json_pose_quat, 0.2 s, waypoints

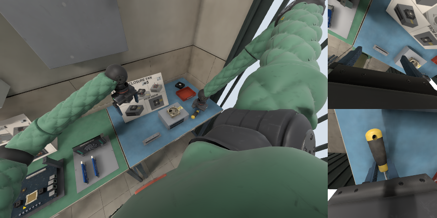R 407 -651 18, 0 0 -100, 98 17 0, 27. L 569 -151 300, 0 0 -100, 25 -97 0, 110. Base. Head -38 50. Camera 123 -56 776, 50 -39 -77, -62 -79 0
{"right": {"position": [0.407, -0.651, 0.018], "rotation": [0.000, -0.642, -0.766, 0.000], "gripper": 0.027}, "left": {"position": [0.569, -0.151, 0.300], "rotation": [0.002, 0.992, 0.128, -0.001], "gripper": 0.110}, "base": [0.000, 0.000, 0.000], "head": [-0.664, 0.872]}

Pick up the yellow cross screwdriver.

{"right": {"position": [0.407, -0.652, 0.023], "rotation": [0.001, -0.642, -0.767, 0.001], "gripper": 0.000}, "left": {"position": [0.567, -0.154, 0.299], "rotation": [0.017, 0.992, 0.128, 0.002]}, "head": [-0.656, 0.872]}
